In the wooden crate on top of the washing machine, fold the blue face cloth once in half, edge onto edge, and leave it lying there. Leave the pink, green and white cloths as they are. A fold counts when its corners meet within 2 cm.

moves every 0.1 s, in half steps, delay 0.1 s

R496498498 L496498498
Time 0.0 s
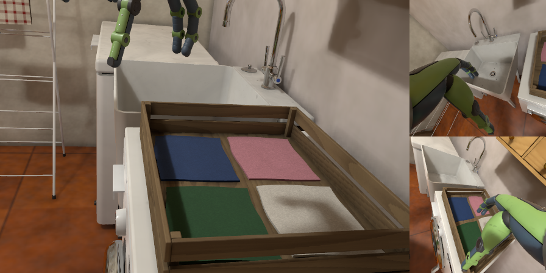C524 R480528385500600500554500584118t515472641i523610644m506610644e385473318 L432525488500600500446500416118t515527641i523390644m506390644e323475449

Re504504491
Re512510479
Re517514468 L497498501
R497498501e522518462
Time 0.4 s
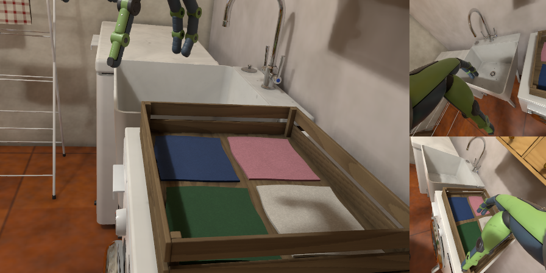C524 R480528385500600500554500584118t515472641i523610644m506610644e386474316 L432525488500600500446500416118t515527641i523390644m506390644e323475449

Re526520459
R497498501e528522458
Re528522458
Re527524460
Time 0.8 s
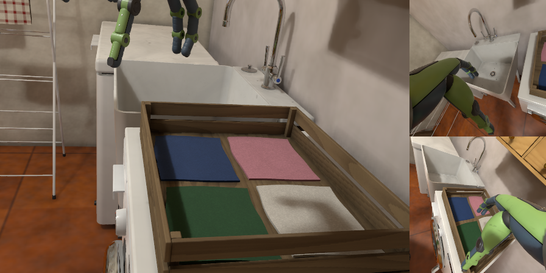C524 R480528385500600500554500584118t515472641i523610644m506610644e391478310 L432525488500600500446500416118t515527641i523390644m506390644e323475449

Re529526461
Re532528460
Re534528461
Re536528461
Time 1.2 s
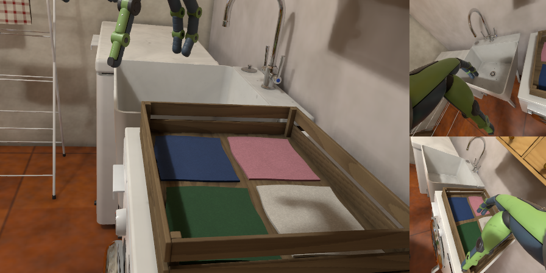C524 R480528385500600500554500584118t515472641i523610644m506610644e394481305 L432525488500600500446500416118t515527641i523390644m506390644e323475449

Re536530461
Re537532462
Re538534465
R497500501500504500500t500503501i500497500m500497500e536530470
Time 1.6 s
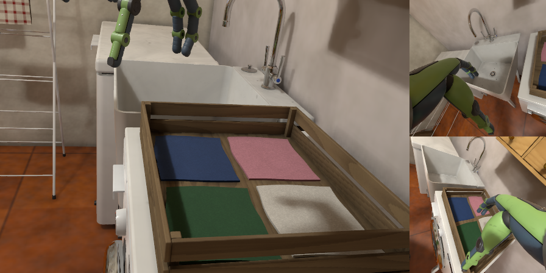C524 R480528385500600500554500584118t515472641i523610644m506610644e400485299 L432525488500600500446500416118t515527641i523390644m506390644e323475449

R502504510500516500500t500508502i500491500m500491500e519510491
R508514521500530500500t500510502i500488500m500488500
R516524536499550502500t500510503i500488500m500488500
R523532546499566502500t500511501i500488500m500488500
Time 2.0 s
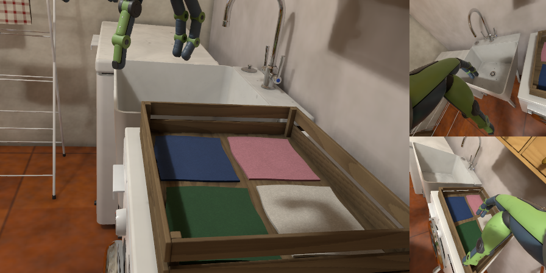C524 R481529387499600500562501578103t515481643i523599644m506600644e403488296 L432525488500600500446500416118t515527641i523390644m506390644e323475449

R527538552499576502500t500510500i500488500m500488500
R530540554499580502500i500488500m500488500
R529540555499582502500t500505500i500488500m500488500
R529540555499582502500t500503498i500488500m500488500
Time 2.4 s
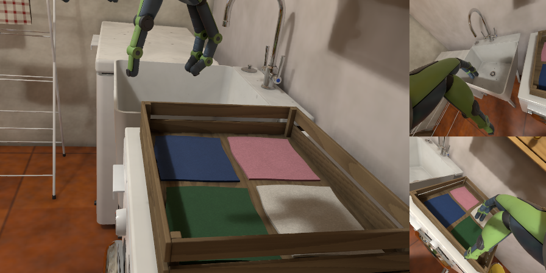C524 R486535394497600500588503547080t515489646i523584644m506584644e400479309 L432525488500600500446500416118t515527641i523390644m506390644e323475449

R529540555499582502500t500508499i500488500m500488500
R529540555499582502500t500508501i500488500m500488500
R528542553500584500500t500509501i500495500m500494500 L496498498
R527546552500584500500t500512502i500495500m500495500
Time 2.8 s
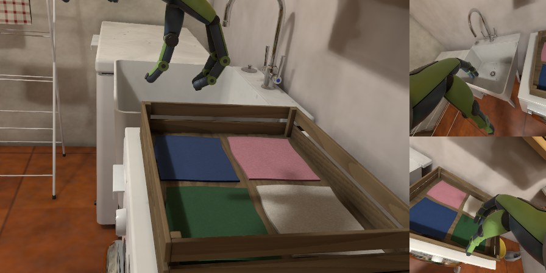C524 R491542403495600500600505505055t515499645i523568644m506569644e405472326 L432525488500600500446500416118t515527641i523390644m506390644e323475449

R525552547500584500500t500512501i500497500m500496500
R523558546500582500500t500512501i500497500
R523560541502582501500t500503500i500496499
R523562541501582503500t500514502i499489497m500495498
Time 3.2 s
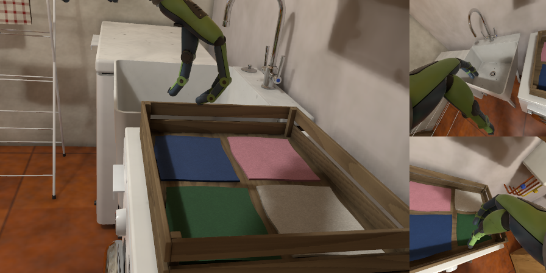C524 R495550411495600503592506461036t515513646i523565644m506564644e417471340 L432525488500600500446500416118t515527641i523390644m506390644e323475449

R521562541501584503500t500504500i500501500m500501500
R520566542501582503500t500511500i499497499m500498499e578530602
R519570540502582501500t500497499i501506502m500502501
R516578536502578501500
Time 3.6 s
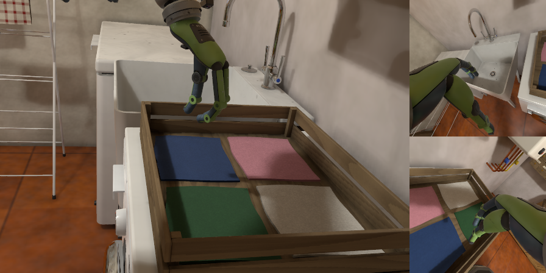C524 R499560417495600506565508425024t515522647i522560643m506563643e430474355 L432525488500600500446500416118t515527641i523390644m506390644e322475449

R514588531502570501500m500502501
R511594525502562501500i500501500
R509586519500550500500
R506568511500538500500
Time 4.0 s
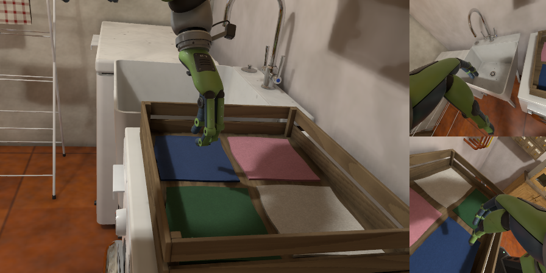C524 R502574423497600509533509406032t515518647i523564644m506564644e440480369 L432525488500600500446500416118t515527641i523390644m506390644e322475449

R501542507
hold
hold
hold
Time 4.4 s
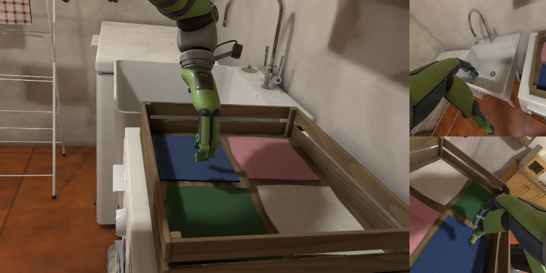C524 R502582424498600509520509402032t515518647i523564644m506564644e444484375 L432525488500600500446500416118t515527641i523390644m506390644e322475449

R498498499
hold
hold
hold
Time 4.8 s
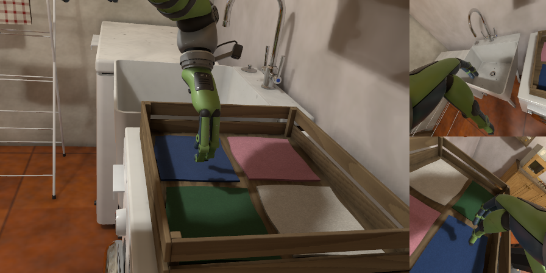C524 R502582424498600509520509402032t515518647i523564644m506564644e444484375 L432525488500600500446500416118t515527641i523390644m506390644e322475449

R496496498
R496494498
hold
hold
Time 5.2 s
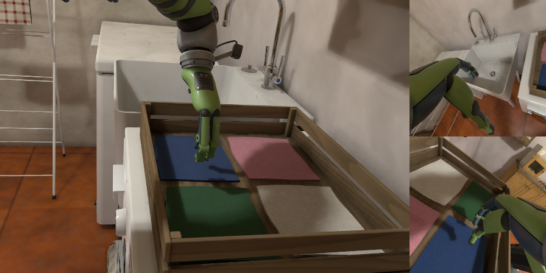C524 R502582424498600509520509403032t515518647i523564644m506564644e444484375 L432525488500600500446500416118t515527641i523390644m506390644e322475449

hold
hold
R498510499t500494500i500506500m500506500
R502532501t500490499i500509500m500509500
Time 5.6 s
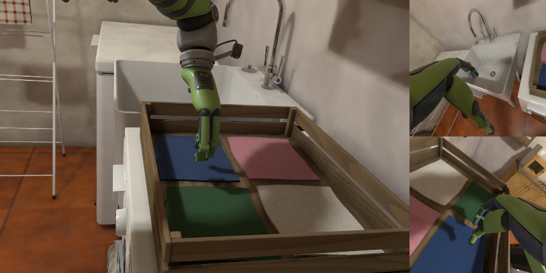C524 R502581424498600509520509403032t515517647i523564644m506565644e444484375 L432525488500600500446500416118t515527641i523390644m506390644e322475449

R504548500
R506556501
R504550500500502500500
R503540499
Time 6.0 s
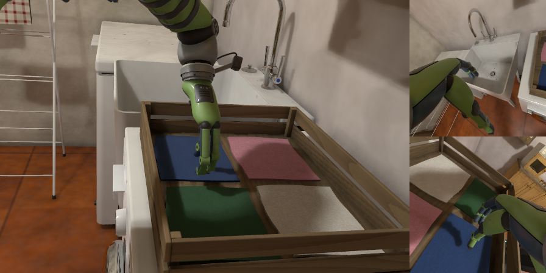C524 R503589424498600509520509402049t515509646i523573644m506573644e446486377 L432525488500600500446500416118t515527641i523390644m506390644e322475449

R500526500
R498516499
R497510501
R497508501
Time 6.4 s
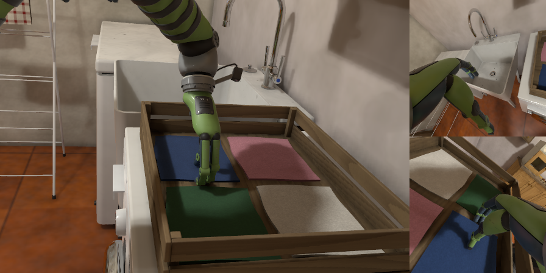C524 R504593424498600509519509402049t515509646i523573644m506573644e448488379 L432525488500600500446500416118t515527641i523390644m506390644e322475449

R497508501
R497506501i500501500
Rt500499500
R497504501
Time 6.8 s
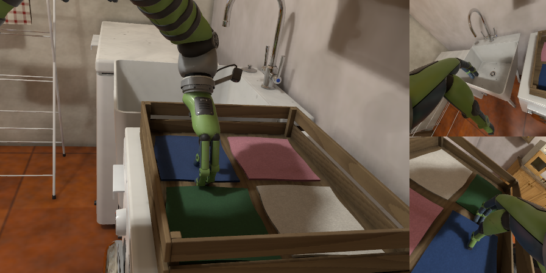C524 R504593424498600509519509402050t515509646i523573643m506573644e448488379 L432525488500600500446500416118t515527641i523390644m506390644e322475449

Ri500501501
Rt500499500
hold
Ri500502501m500501500
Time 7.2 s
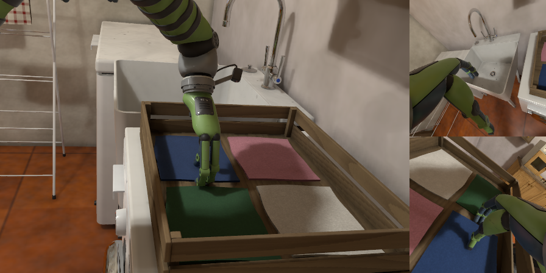C524 R504593424498600509519509402050t515508646i523573643m506573644e448488379 L432525488500600500446500416118t515527641i523390644m506390644e323475449

hold
hold
Rt500503500i500498500m500497500
Rt500505500i500496500m500495500
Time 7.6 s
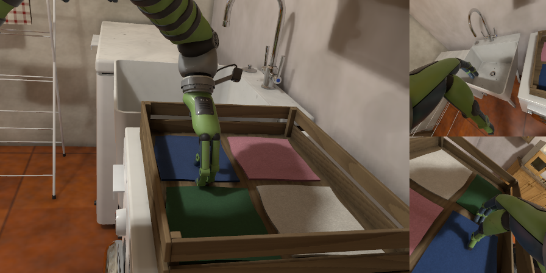C524 R504593424498600509519509402050t515508646i523573644m506574644e448488379 L432525488500600500446500416118t515527641i523390644m506390644e323475449

R496502500m500495500
Rt500505500i500496500m500495500
R496504498t500505500i500496500m500495500
Rt500501500i500496500m500495500
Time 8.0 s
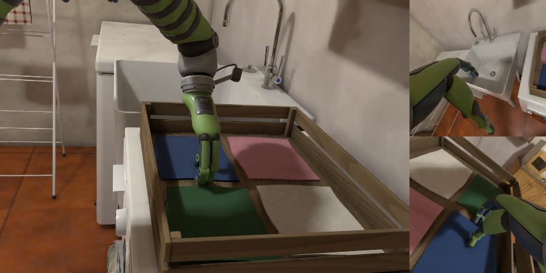C524 R504593425498600509519509402041t515512646i523568644m506567644e448488379 L432525488500600500446500416118t515527641i523390644m506390644e323475449

Ri500496500m500495500
Ri500496500m500495500
Ri500496500m500495500
R496502498i500496500m500495500
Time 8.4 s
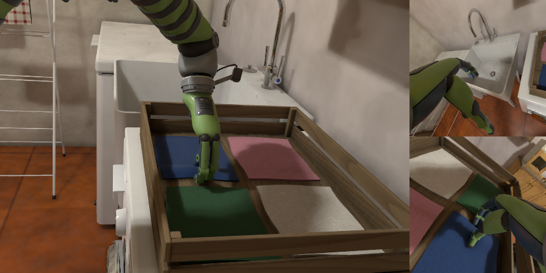C524 R504594424498600510519510402036t515512646i523563644m506561644e448488379 L432525488500600500446500416118t515527641i523390644m506390644e322475449

Ri500496500m500495500
R496504498i500496500m500495500
Ri500496500m500495500
Ri500496500m500495500
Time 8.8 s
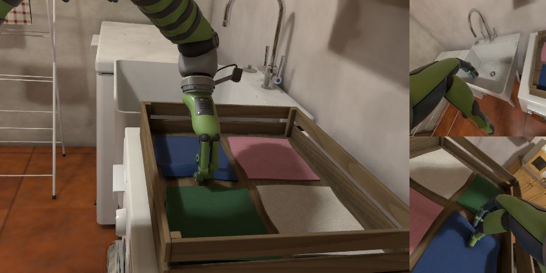C524 R504594424498600510519510402029t515512646i523557644m506554644e448488379 L432525488500600500446500416118t515527641i523390644m506390644e322475449

Ri500496500m500495500
Ri500496500m500495500
Ri500496500m500495500
Ri500495500m500494500
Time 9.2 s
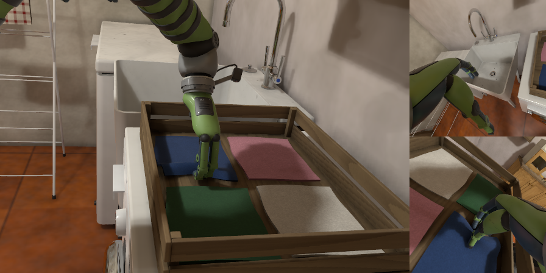C524 R504594424498600510519510402024t515511646i523553644m506548644e448488379 L432525488500600500446500416118t515527641i523390644m506390644e322475449

Ri500495500m500494500
Ri500495500m500494499
Ri500495500
R496502498i500495500
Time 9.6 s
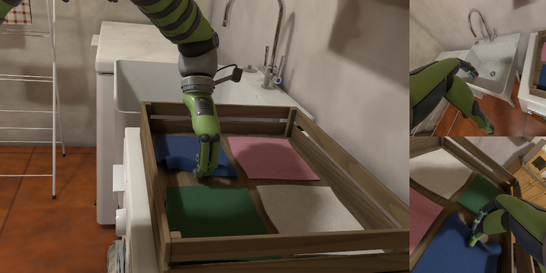C524 R504594424498600510519510402018t515511646i523547644m506541644e448488379 L432525488500600500446500416118t515527641i523390644m506390644e322475449

Ri500495500m500499500
R496504498t500502500i500499499
Rt501515501i498493496m500495497
Rt501528501i496487492m499492495
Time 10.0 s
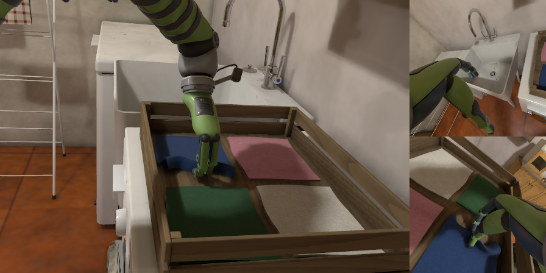C524 R504593424498600510519510402014t515512646i523542643m506540644e448488379 L432525488500600500446500416118t515527641i523390644m506390644e322475449

Rt502535500i495484491m499490494
Rt502533499i495486492
Ri495486493
Rt502533498
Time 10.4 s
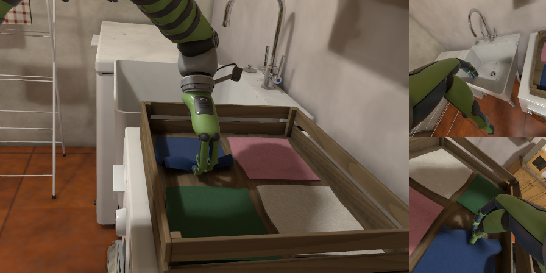C524 R504593425498599510519510402005t515518647i523538641m506537642e448488379 L432525488500600500446500416118t515527641i523390644m506390644e322475449

hold
hold
Ri494486492
R499496497
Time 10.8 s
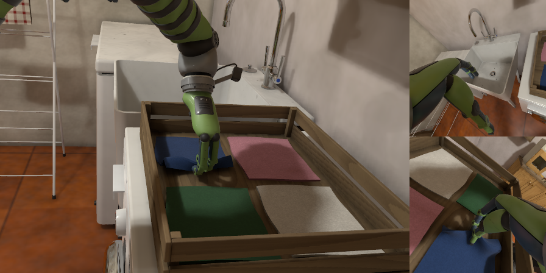C524 R504593425498599510519510402004t514518647i523538642m506537642e448488379 L432525488500600500446500416118t515527641i523390644m506390644e322475449

R498480499494500499500
R498458508488498497500
R495436524480498495500
R490428540476498495500t502532498
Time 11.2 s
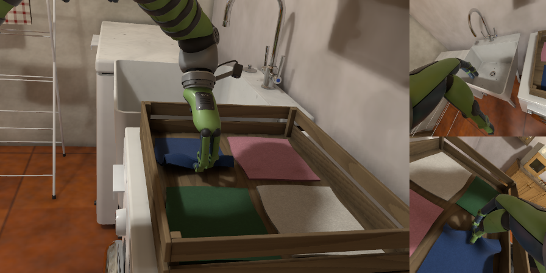C524 R504590425499600506520507402004t514520647i523538642m506538642e447488379 L432525488500600500446500416118t515527641i523390644m506390644e323475449

R487434551474500495500
R487450547476500495500t502532498
R492468532
hold
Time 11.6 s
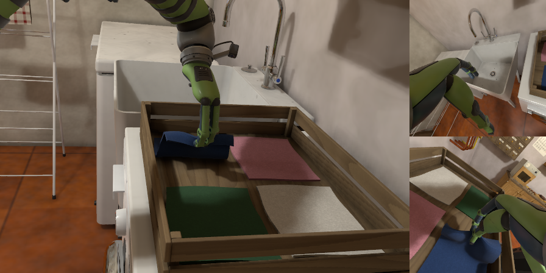C524 R503580432501600492520492402003t515520647i523539642m506538642e446490388 L432525488500600500446500416118t515527641i523390644m506390644e322475449

R496492505i494485491
hold
hold
Ri494484491
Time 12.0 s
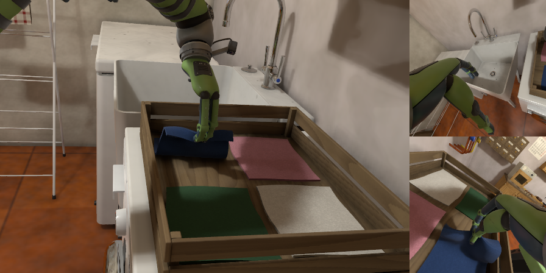C524 R503579432502600491520491402003t514520647i522539642m506538642e446490389 L432525488500600500446500416118t515527641i523390644m506390644e322475449

hold
hold
hold
hold
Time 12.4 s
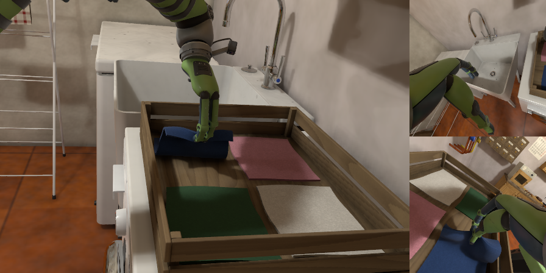C524 R503579432502600491520491402003t514520647i523538643m506538642e446490389 L432525488500600500446500416118t515527641i523390644m506390644e322475449

R493502519490498498500
R489506539478496494500
R483516560467494491500
R481526570460496490500
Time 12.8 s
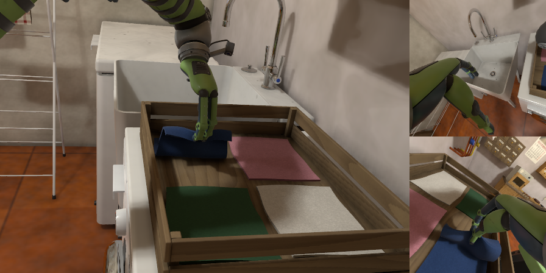C524 R502580435503599485521484403003t514520647i523538643m506538642e446492393 L432525488500600500446500416118t515527641i523390644m506390644e322475449

R479536570460496490500e486576626
R482540562467498491500e476574619
R484538548475498493500e472562597
R488530534483500494500e477548573
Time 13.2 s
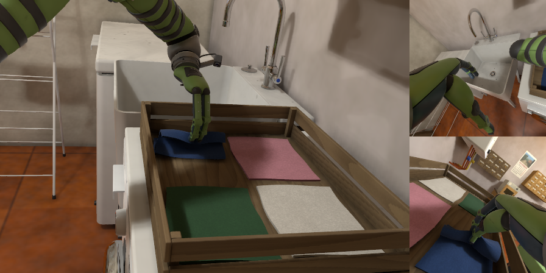C524 R500585445508593465522464409003t515521647i523539643m506539643e445502411 L432525488500600500446500416118t515527641i523390644m506390644e322475449

R491518520
Rt502531498
R497502503
hold
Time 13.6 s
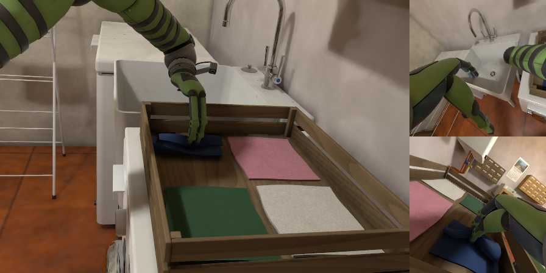C524 R499588448510591460521459411003t515521647i523539643m506539643e442508419 L432525488500600500446500416118t515527641i523390644m506390644e322475449

hold
hold
R497500505505500503500i494485491m499492495
R495502511512500503500t501523498i496493494m499499497e493496501
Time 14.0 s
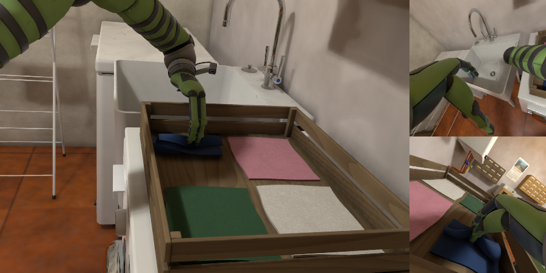C524 R499589448510591460521459411003t515521647i523539643m506539643e442508420 L432525488500600500446500416118t515527641i523390644m506390644e322475449

R493504519522500506500t501510500i500509499m500512500e489486495
R492502523532500508500t501500500i501519501m500519501e490476484
R494498523540500510500t500496500i501518501m500518501e498466466
R493492525544500509500t500493499i500514501m500512501
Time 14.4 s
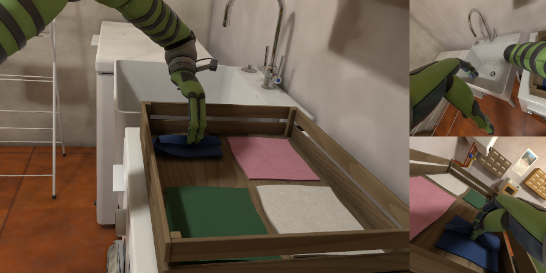C524 R498590452506595471522470407014t515526647i523554643m506554643e440506419 L432525488500600500446500416118t515527641i523390644m506390644e322475449

R492486523546500510500i500505500m500504500
R493480519546500510500t500499500i500499500
R495472515544500509500i500498500
R495464511538500509500t500497500i500502500m500503500
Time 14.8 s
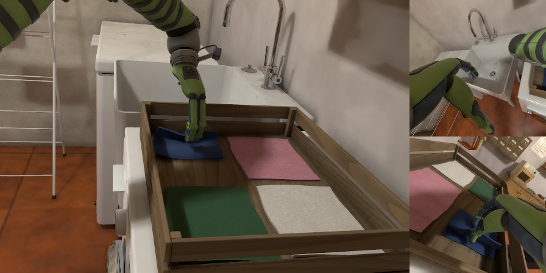C524 R497588456501600495523495403026t515521647i523562644m506561644e441500411 L432525488500600500446500416118t515527641i523390644m506390644e322475449

R497450507526500505500t500492500i500507500m500507500
R495434502
R492414494
R485396484500500500500
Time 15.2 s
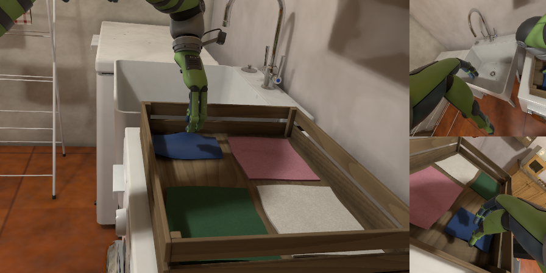C524 R496581458498600509523509403039t515514647i523568644m506568644e441494403 L432525488500600500446500416118t515527641i523390644m506390644e322475449

R479392470496500498500
R472398461494500499500
R471412458492500498500
R474428461
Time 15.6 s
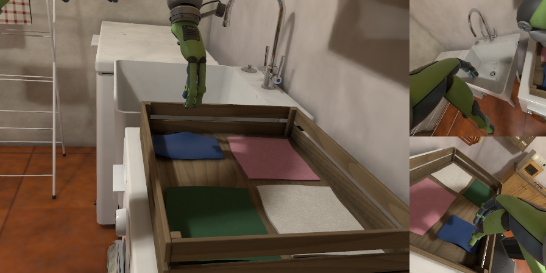C524 R493565454498600507523507403040t515513647i523568644m506568644e437488397 L432525488500600500446500416118t515527641i523390644m506390644e322475449

R481452474494500499500
hold
R494488493
hold
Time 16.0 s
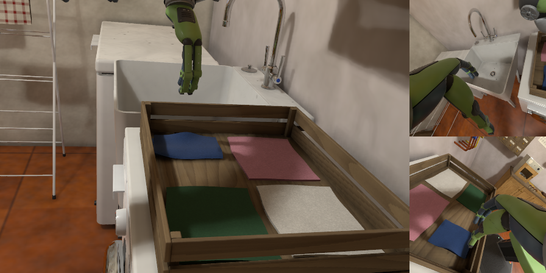C524 R491558450499600504523505403040t515513647i523568644m506568644e434484393 L432525488500600500446500416118t515527641i523390644m506390644e322475449

hold
hold
R501516503496500498500
R506538507492500498500
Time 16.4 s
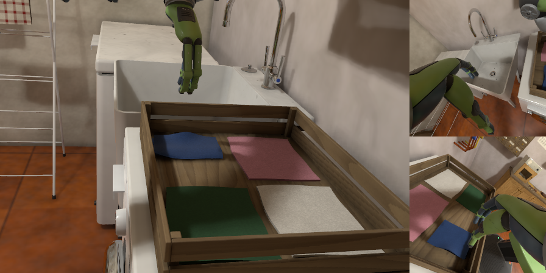C524 R491558450499600504523504403040t515513647i523568644m506568644e434484393 L432525488500600500446500416118t515527641i523390644m506390644e322475449

R514566513485500495500e519536549
R518586517480500495500
R519600520477500494500
R519604520477500494500
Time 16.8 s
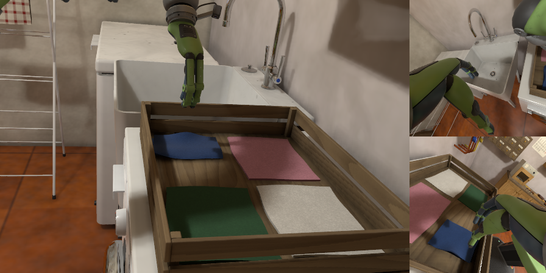C524 R493568451501600496523496403040t515513647i523568644m506568644e437488399 L432525488500600500446500416118t515527641i523390644m506390644e322475449

R516602514483500494500
R511594510
R505578504
R500560500
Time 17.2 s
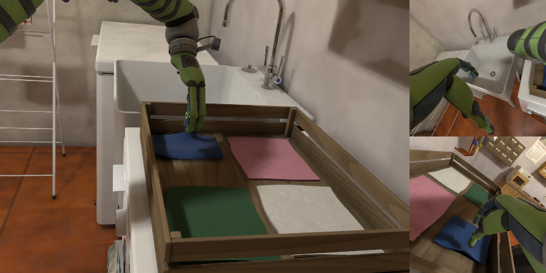C524 R496584453503599487523486404040t515513647i523568644m506568644e439497410 L432525488500600500446500416118t515527641i523390644m506390644e322475449

R498536499
R498516499
R498486499
R498460499
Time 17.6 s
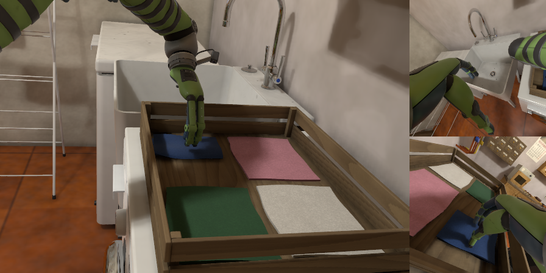C524 R496590453503599487523486404040t515513647i523568644m506568644e441500412 L432525488500600500446500416118t515527641i523390644m506390644e322475449

R495430497502500501500
R490408493504500502500
R484394488512500503500e489454448
R480390482518500504500
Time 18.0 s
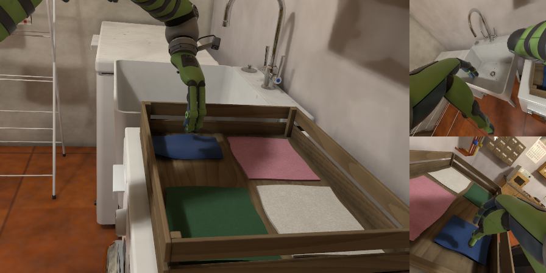C524 R496580453503599488523488403040t515513647i523568644m506568644e439497410 L432525488500600500446500416118t515527641i523390644m506390644e322475449

R476394480522500506500
R474402479522500506500
R477420483518500504500
R482438487514500504500
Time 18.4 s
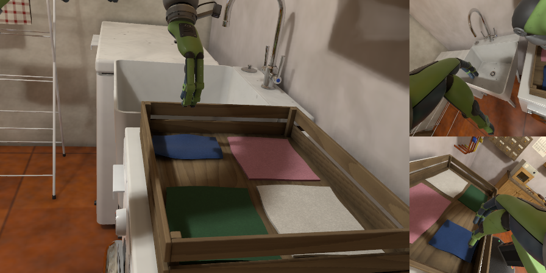C524 R493564451500600499523499403040t515513647i523568644m506568644e437488399 L432525488500600500446500416118t515527641i523390644m506390644e322475449

R486460491
R492478494505500503500
R495490497
hold
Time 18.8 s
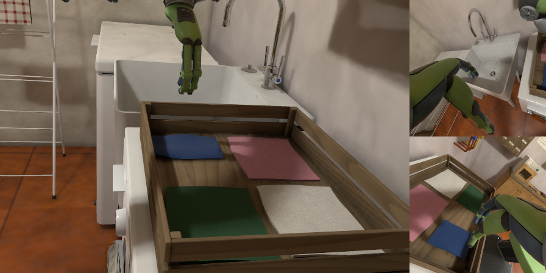C524 R491558450499600504523504403040t515513647i523568644m506568644e435484393 L432525488500600500446500416118t515527641i523390644m506390644e322475449

hold
hold
hold
hold
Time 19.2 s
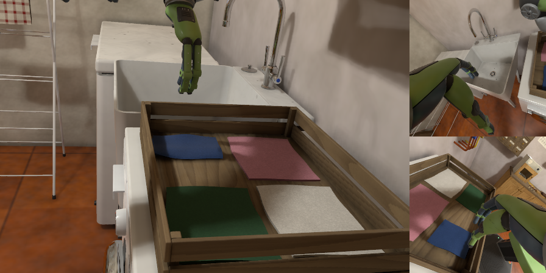C524 R491557450498600504523505403040t515513647i523568644m506568644e435484392 L432525488500600500446500416118t515527641i523390644m506390644e322475449

hold
hold
hold
hold
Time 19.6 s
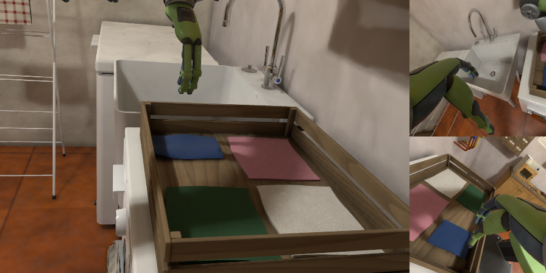C524 R491557450498600504523505403040t515513647i523568644m506568644e435484392 L432525488500600500446500416118t515527641i523390644m506390644e322475449

hold
hold
hold
hold
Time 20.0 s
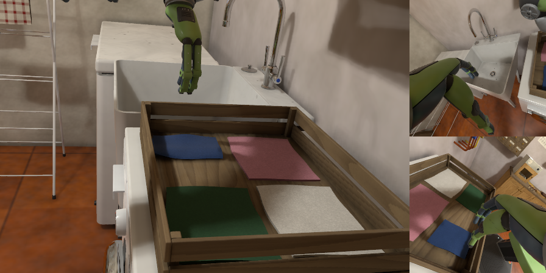C524 R491557450498600504523505403040t515513647i523568644m506568644e435484392 L432525488500600500446500416118t515527641i523390644m506390644e322475449

hold
